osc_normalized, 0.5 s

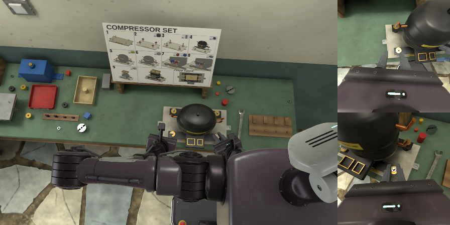R 320 75 55, 66 34 -67, 47 -88 1, 13. L 291 305 130, 56 -10 -82, -17 -98 0, 32. Base. Camera -15 275 1339, 32 2 -95, 5 -100 0

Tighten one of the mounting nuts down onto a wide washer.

[-0.002, 0.000, -0.001, -0.004, 0.005, 0.002, 0.48, 0.000, 0.000, 0.000, 0.000, 0.000, 0.000, 0.41, 0.000, 0.000, 0.000]
